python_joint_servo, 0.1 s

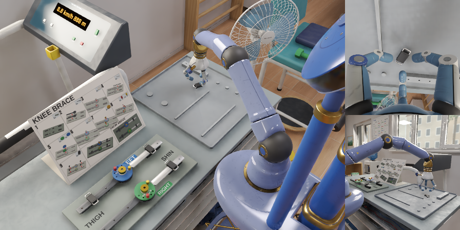R joints 24 55 -9 59 8 67 -9, 594 -287 53, -1 0 -100, 92 -40 -1, 45, tips 0 -30 133, 26 15 133, -26 16 133. Torso joints 540. Base. Camera -133 784 1138, 44 -53 -72, -76 -65 1
arm.servo_j([0.414, 0.967, -0.165, 1.027, 0.148, 1.165, -0.155])
arm.gripper.move(0.045)
arm.move_thumb(0.000, -0.030, 0.133)
arm.move_index(0.026, 0.015, 0.133)
arm.move_middle(-0.026, 0.016, 0.133)
torso.move(0.540)
base.move(0.000, 0.000, 0.000)

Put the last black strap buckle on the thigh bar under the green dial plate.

arm.servo_j([0.427, 1.007, -0.163, 0.994, 0.150, 1.151, -0.165])
arm.move_thumb(0.000, -0.031, 0.133)
arm.move_middle(-0.025, 0.015, 0.133)
